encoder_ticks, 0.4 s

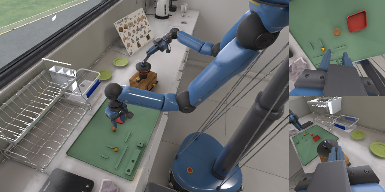R joints 4 17 83 61 -73 -71, 630 -63 1073, 41 82 -41, 89 -45 0, 7. L joints 31 20 86 1 -106 -47, 489 455 987, 0 -1 -100, -29 -96 1, 38. Torso joints 822. Base. Camera 91 845 1737, 37 -59 -71, -84 -54 1
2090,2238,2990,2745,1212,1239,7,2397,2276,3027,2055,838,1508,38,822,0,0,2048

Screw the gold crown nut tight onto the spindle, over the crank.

2090,2238,2990,2745,1212,1239,0,2480,2291,2930,2051,923,1529,38,822,0,0,2048
